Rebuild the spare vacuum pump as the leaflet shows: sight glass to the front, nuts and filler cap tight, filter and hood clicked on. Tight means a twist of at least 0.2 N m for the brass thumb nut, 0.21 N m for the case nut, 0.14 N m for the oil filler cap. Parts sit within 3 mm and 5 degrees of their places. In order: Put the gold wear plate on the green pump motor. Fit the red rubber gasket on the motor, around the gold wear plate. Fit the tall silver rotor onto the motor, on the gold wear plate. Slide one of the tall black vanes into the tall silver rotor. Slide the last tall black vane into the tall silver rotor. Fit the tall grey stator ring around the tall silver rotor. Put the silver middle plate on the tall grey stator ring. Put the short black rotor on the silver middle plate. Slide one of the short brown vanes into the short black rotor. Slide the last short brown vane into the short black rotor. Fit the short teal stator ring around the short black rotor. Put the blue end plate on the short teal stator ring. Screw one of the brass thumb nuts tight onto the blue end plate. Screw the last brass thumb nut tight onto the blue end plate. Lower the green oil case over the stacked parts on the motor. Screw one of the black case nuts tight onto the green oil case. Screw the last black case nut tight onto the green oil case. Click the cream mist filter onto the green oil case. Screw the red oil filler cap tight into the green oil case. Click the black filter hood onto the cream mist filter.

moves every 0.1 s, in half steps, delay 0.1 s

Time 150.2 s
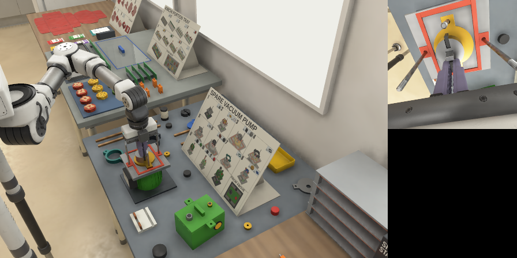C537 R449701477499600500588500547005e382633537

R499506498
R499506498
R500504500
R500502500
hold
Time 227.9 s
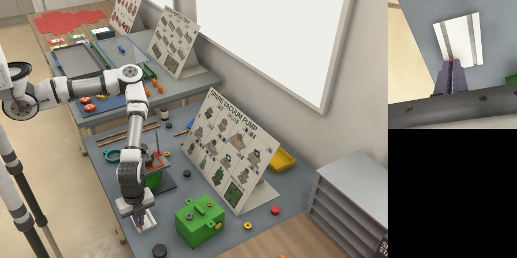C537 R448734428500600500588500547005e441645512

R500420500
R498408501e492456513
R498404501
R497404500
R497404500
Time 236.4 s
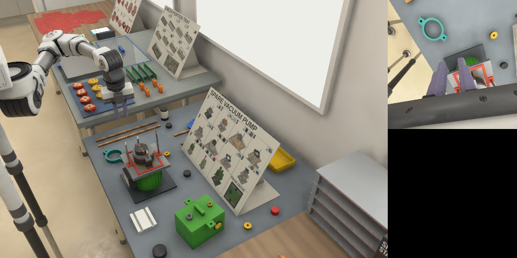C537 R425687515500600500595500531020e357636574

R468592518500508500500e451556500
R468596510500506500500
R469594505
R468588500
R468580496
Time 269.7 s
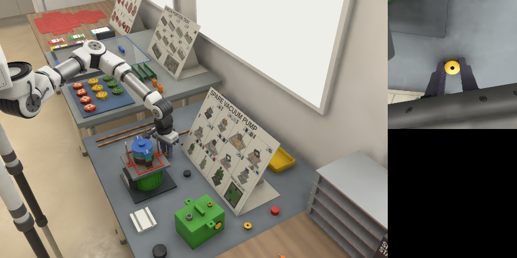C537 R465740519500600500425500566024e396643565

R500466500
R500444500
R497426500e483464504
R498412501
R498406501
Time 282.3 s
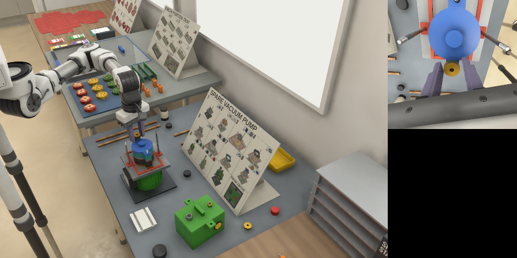C537 R443694492500600500429500429034e393646566

R500500500500394500500e500496500
R500500500500394500500
R500500500500394500500
R500500500500392500500
R500500500500392500500
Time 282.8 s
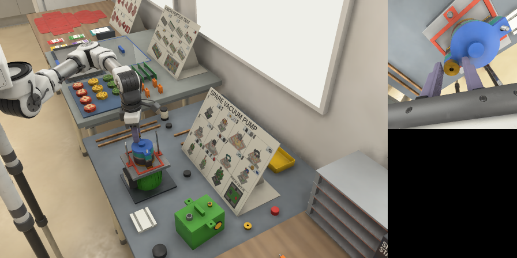C537 R443694492500600500514500401034e393644566

R500500500500394500500
R500500500500394500500
R500500500500392500500e497492502
R500500500500392500500
R500500500500394500500
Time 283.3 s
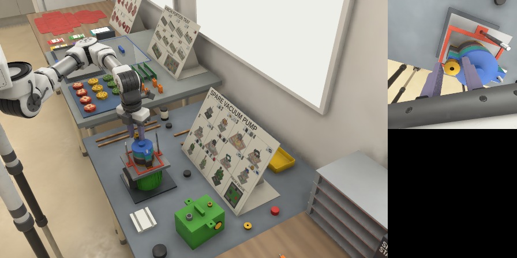C537 R443694492500600500591500459034e392640566

R500498500500394500500
R500498500500392500500
R500500500500392500500
R500500500500394500500e497488500
R500500500500394500500
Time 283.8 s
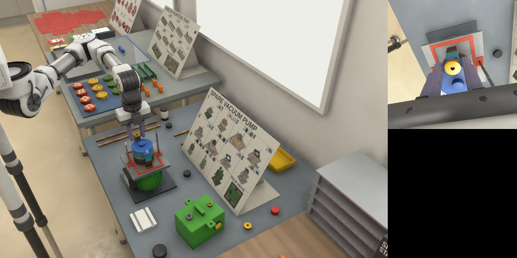C537 R443693492500600500584500555034e392635566

R500500500500392500500
R500500500500392500500
R501500502502394499500
R500500500502394499500e500484497
R500500500500394500500
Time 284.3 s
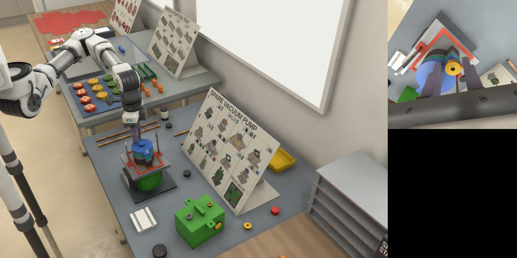C537 R443693492500600500499500600034e391630566

R500500500500392500500
R500500500500392500500
R500500500500394500500
R500500500500394500500
R500500500500392500500
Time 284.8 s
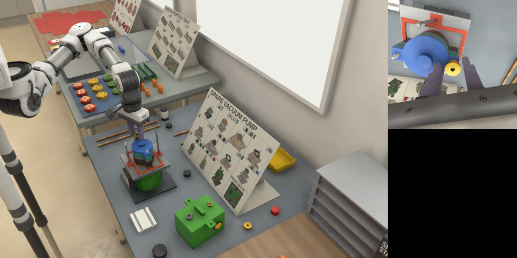C537 R443693492500600500415500553034e390624565

R500502500500400500500
R500500500500438500500
R500500500500478500500
hold
hold
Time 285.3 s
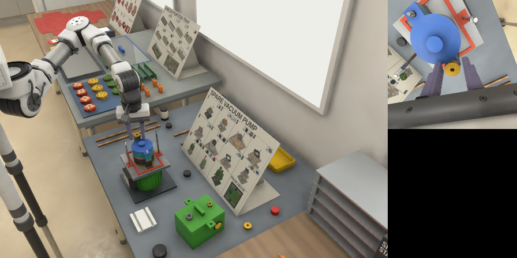C537 R443694492500600500401500487034e390619563

R500500500500500500467
hold
hold
hold
hold
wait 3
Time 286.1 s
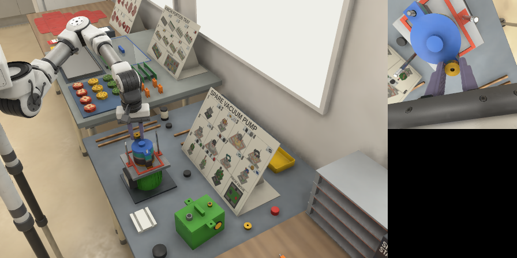C537 R443694492500600500401500487024e390619563

R500500500500542500500e502518503
R500500500500584500500
R500500500500600500500
R500500500500600500500
R500498500500600500500
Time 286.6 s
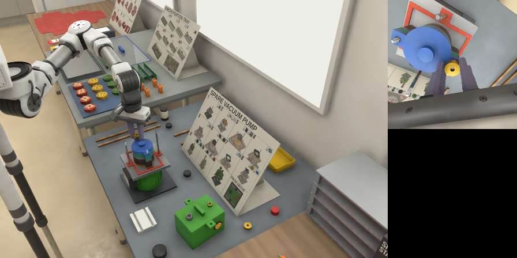C537 R443694492500600500410500545024e390623564

R502498499500600500500e503528505
R500498500500600500500
R500498500500600500500
R500498500498600501500
R502498499498600501500
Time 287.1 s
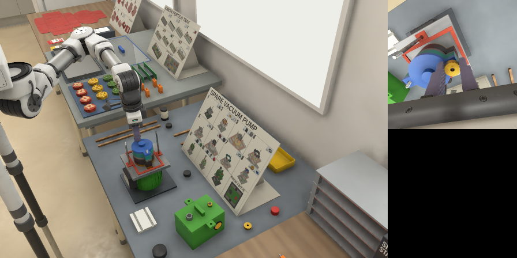C537 R443694492500600500483500599024e391629566

R500498500500600500500
R500498500499598498500
R500500500500598500500
R499500498500600500500
R500500497498600501500e504524502
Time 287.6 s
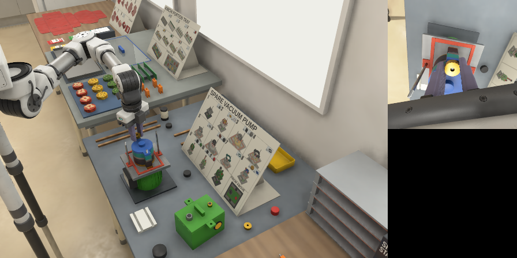C537 R443694492500600501569500573024e391634566

R500500497498600501500
R500500497500600500500
R500498497500600500500
R499498496498600501500
R499498496498600501500
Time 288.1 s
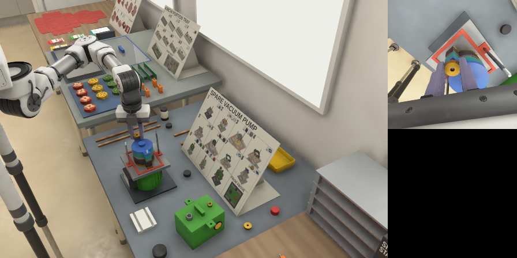C537 R443694492500600501599500488024e392638566

R498498497498600501500e501520502
R498498497498602501500
R498498497498602501500
R498498497498600501500
R498498497498600501500
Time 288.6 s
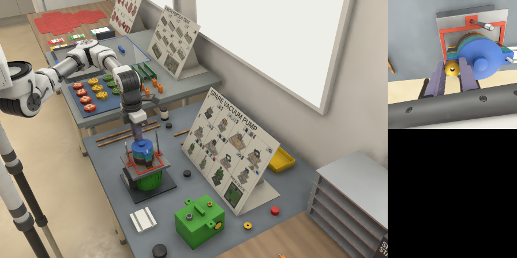C537 R443694492500600500548500413024e392642566

R499498498500600500500
R499498498500600500500e503516500
R499498498498600501500
R499498498498600501500
R499498498500594500500
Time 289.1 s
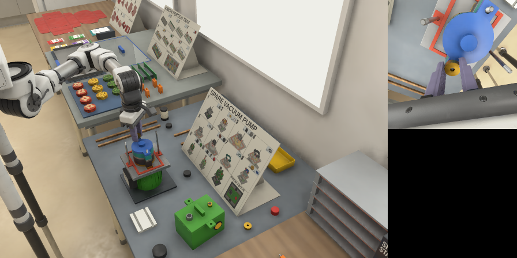C537 R443694492500600500458500409024e393645566

R499498498500558500500
R499498498500520500500
hold
hold
R497498500500500500515
R497498500500500500509
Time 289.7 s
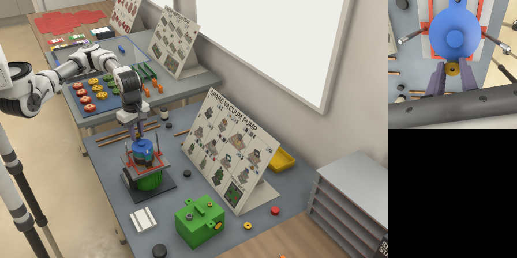C537 R443694492500600500429500429024e393646566

hold
R500498500
hold
hold
hold
hold
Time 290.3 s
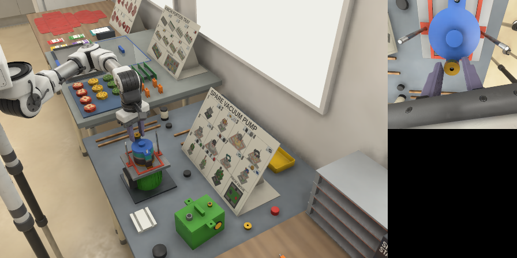C537 R443693492500600500429500429033e393646566

hold
R500500500500456500500
R500500500500412500500
R500500500500394500500e498494501
R500500500500392500500
R500502500500392500500
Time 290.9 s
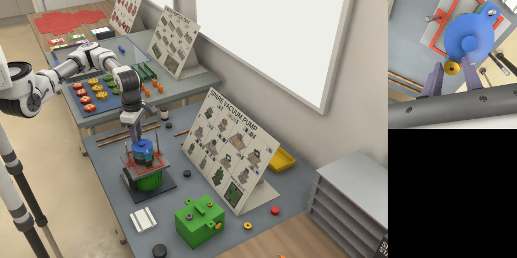C537 R443693492500600500484500401033e393645566

R500502500500394500500
R500500500500394500500
R501500502500392500500e499492498
R500500500500392500500
R500498500500394500500
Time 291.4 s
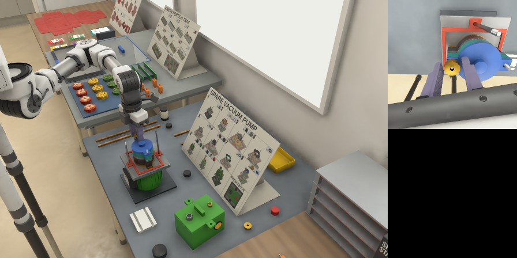C537 R443694492500600500575500434033e392642566

R500498500500394500500
R499500498500392500500e500490500
R500500500500392500500
R500500500500394500500
R501500502500394500500
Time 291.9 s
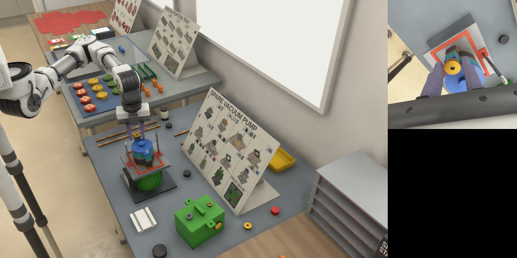C537 R443694492500600500596500527033e392638566

R501500502500392500500
R500500500500392500500
R500500500500394500500e499486498
R499500498500394500500
R500500500500392500500
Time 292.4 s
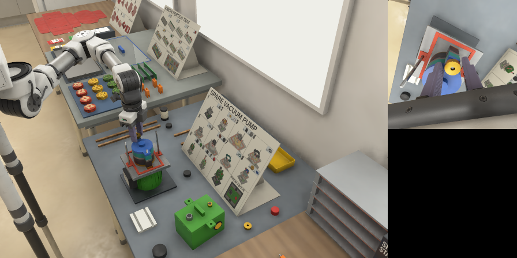C537 R443694492500600500529500596033e391633566

R500500500500392500500
R500500500500394500500
R500500500501394502500e499482496
R500498500501394502500
R500498500502394499500
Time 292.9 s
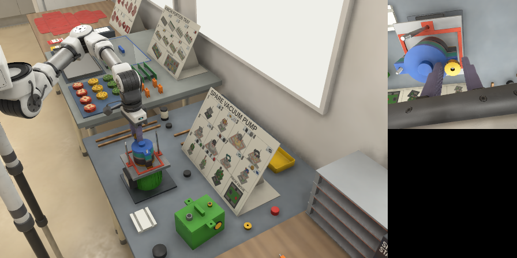C537 R443694492499600500435500576033e391627565

R500500500502392499500
R499502498500392500500e499480496
R500502500500400500500
R500500500500438500500
R500500500500478500500
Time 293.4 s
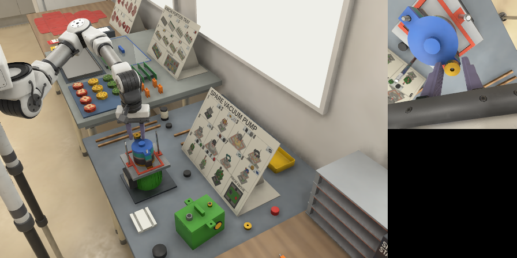C537 R443694492500600500400500491033e390621564

hold
hold
R500500500500500500467
hold
hold
hold
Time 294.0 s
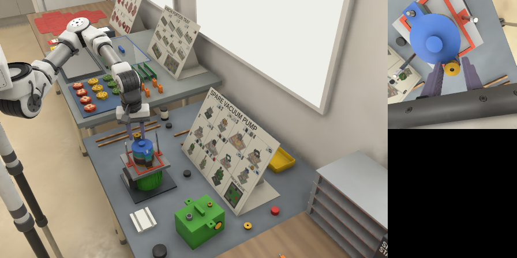C537 R443694492500600500401500487027e390620563

hold
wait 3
R499498498500540500500
R499498498500578500500
R500498500498594501500
R498498501498594501500
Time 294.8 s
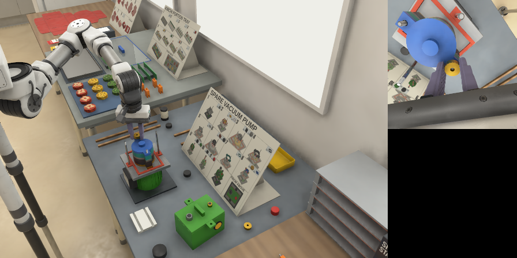C537 R443694492500600500401500515024e390622564

R498498501500594500500e502528506
R500498500500594500500
R500498500500594500500
R500498500500594500500
R500498500500594500500
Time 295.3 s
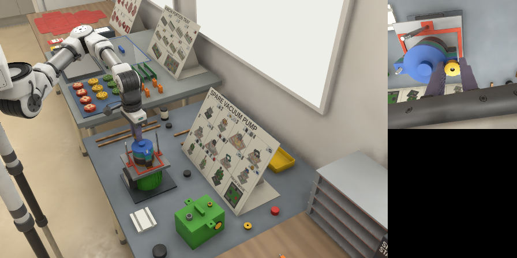C537 R443694492500600500449500586024e391628565

R500498500500592500500
R500498500498592501500
R500498500498594501500
R502498499500594500500
R502498499499594498500e501522502
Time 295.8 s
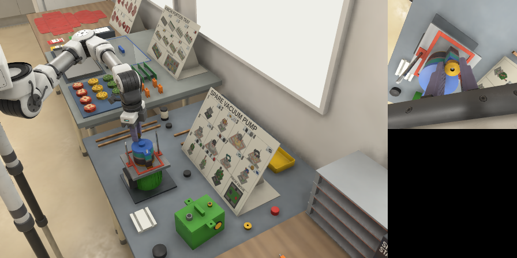C537 R443694492499600500534500594024e391632566

R500498497497594500500
R499498498498588501500
R499498498500554500500
R499498498500520500500
hold
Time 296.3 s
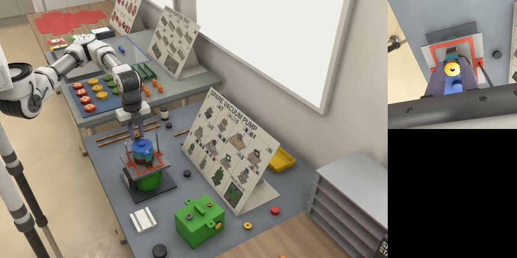C537 R443694492500600500589500545024e391637566

hold
R500498497500538500500
R500498497500576500500
R500498497498592501500
R499498498498594501500
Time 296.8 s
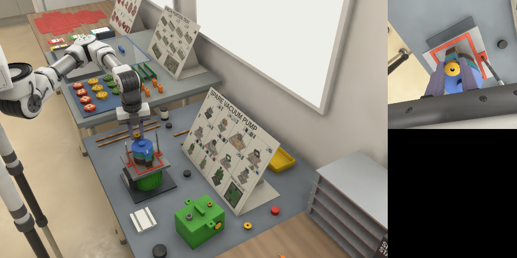C537 R443694492500600501599500517024e392638566

R498498497498594501500
R498498497498592501500
R498498497498594501500
R499498498498594501500
R499498498500594500500
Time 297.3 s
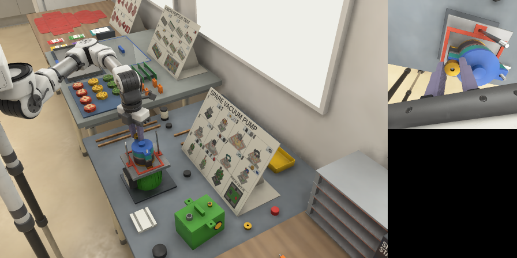C537 R443694492500600500576500435024e392641566

R499498498500594500500e501516502
R499496498498594501500
R499496498498594501500
R497496500500594500500
R497498500500594500500
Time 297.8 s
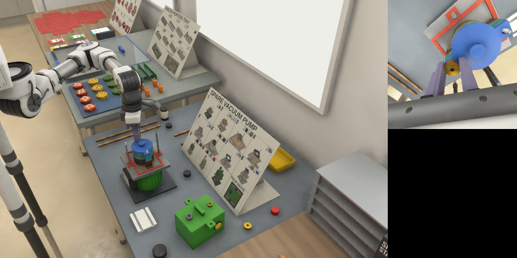C537 R443694492500600500499500400024e393644566

R497498500500592500500
R499498498500586500500e503512498
R497498500500554500500
R497498500500520500500
hold
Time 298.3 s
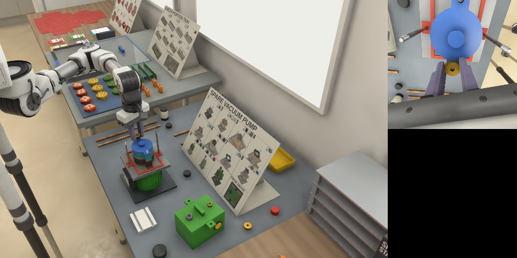C537 R443694492500600500431500428024e393647566

hold
R497498500500500500515
R497498500500500500509
hold
hold
hold
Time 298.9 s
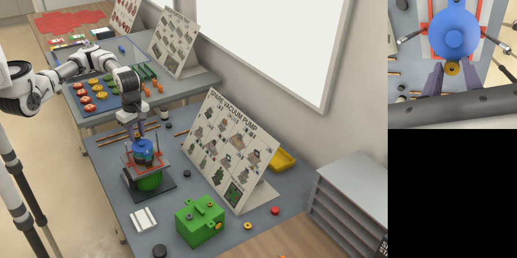C537 R443694492500600500429500430039e393647566

hold
hold
hold
R500500500500454500500
R501500502500410500500
R501500502500394500500
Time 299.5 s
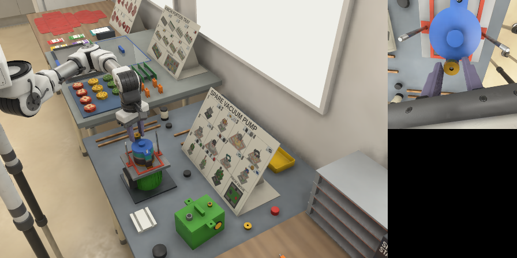C537 R443694492500600500439500421033e393646566

R500500500500394500500
R500500497500394500500
R500500500500392500500e502496499
R500498500500392500500
R500498500500394500500
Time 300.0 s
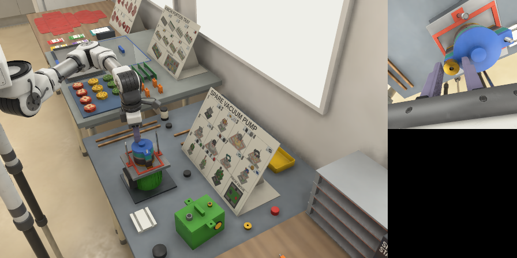C537 R443694492500600500534500406033e393644566

R500500500500394500500
R500500500500392500500
R500500500500392500500
R500500500500394500500e498494501
R500500500500394500500
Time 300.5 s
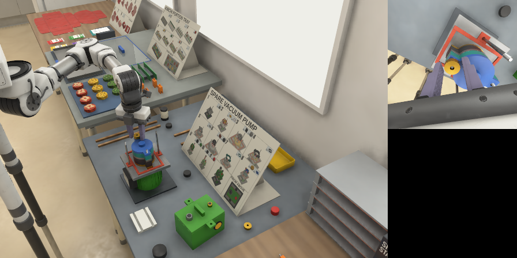C537 R443693492500600501598501478033e392640566

R501500502499392498500
R500500500500392500500
R500500500500394500500
R500500500500394500500e499490498
R498500501500392500500
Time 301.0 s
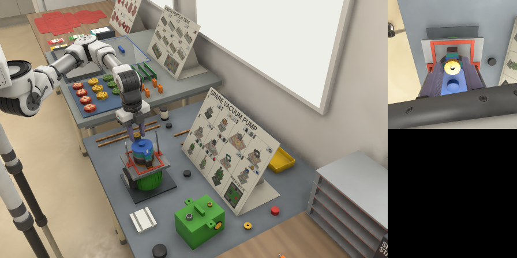C537 R443694492500600500571500570033e392637566

R500500500500392500500
R500500500502394499500
R500500500500394500500e499488498
R502500499500394500500
R502500499500392500500
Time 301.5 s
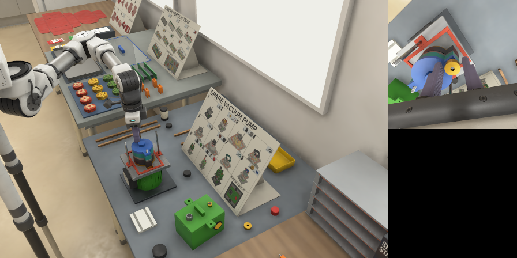C537 R443694492500600500479500598033e391633566

R499500498500392500500
R497500500500394500500e497484500
R498500501500394500500
R500500500500392500500
R502500499501400502500
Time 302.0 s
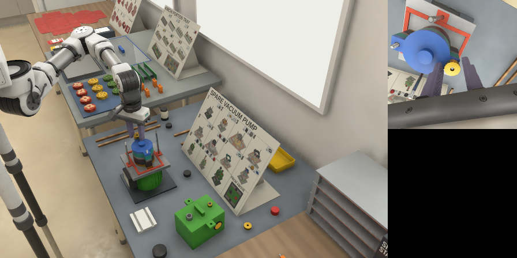C537 R443694492500600500406500535033e391628566

R502500499501438502500
R500500500500478500500
hold
hold
R500500500500500500467
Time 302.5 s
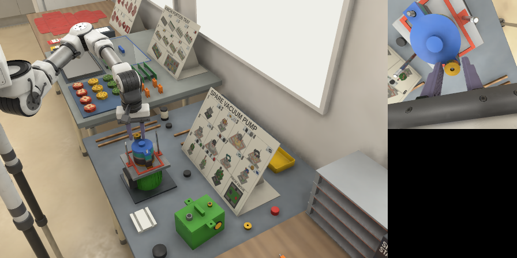C537 R443694492500600500401500487033e391625565

hold
hold
hold
hold
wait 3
R500500500500540500500e501514502
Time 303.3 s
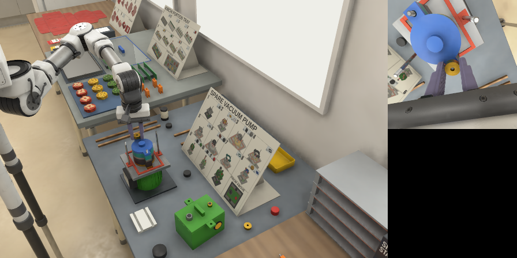C537 R443694492500600500401500487024e391625565

R500498500500582500500
R500500500500596500500
R500500500500596500500
R500500500500596500500
R500500500500596500500e502522503
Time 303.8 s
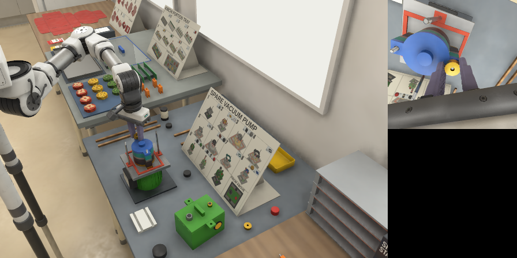C537 R443694492500600500419500558024e391629566

R500498500500596500500
R500498500500596500500
R500498500498596501500
R502498499498596501500
R502498499500596500500e503518500
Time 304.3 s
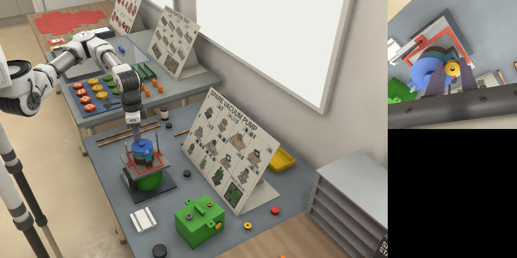C537 R443694492499600500495500600024e391633566

R502498499499596498500
R502498499499596498500
R502498499500596500500
R500498497498596501500
R500498497498598501500
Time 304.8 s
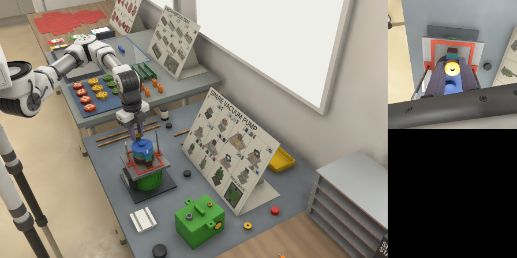C537 R443694492499600501575500566024e392637566

R500498497497598500500
R500498497497596500500
R500498497498596501500
R499498496500590500500e504516499
R499498496500556500500
